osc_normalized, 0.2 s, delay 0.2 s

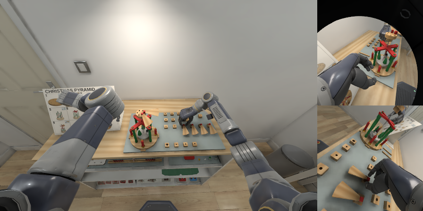R 563 -168 46, 0 0 -100, -4 100 0, 8, tips 15 30 124, 15 63 125, 6 44 74, -10 40 66, -21 39 60. L 497 255 152, -43 -44 -79, -72 70 0, 28, tips 15 -25 125, 24 -69 125, 7 -68 126, -10 -40 66, -22 -39 60. Base. Camera 119 0 618, 74 1 -67, 1 -100 0

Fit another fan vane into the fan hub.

[0.000, 0.000, 0.000, 0.000, 0.000, 0.000, 0.83, 0.000, 0.000, 0.000, 0.000, 0.000, 0.000, 0.000, 0.000, 0.000, 0.000, 0.000, 0.000, 0.000, 0.000, 0.000, 0.000, 0.000, 0.000, 0.000, 0.000, 0.000, 0.41, 0.000, 0.000, 0.000, 0.000, 0.000, 0.000, 0.000, 0.000, 0.000, 0.000, 0.000, 0.000, 0.000, 0.000, 0.000, 0.000, 0.000, 0.000]
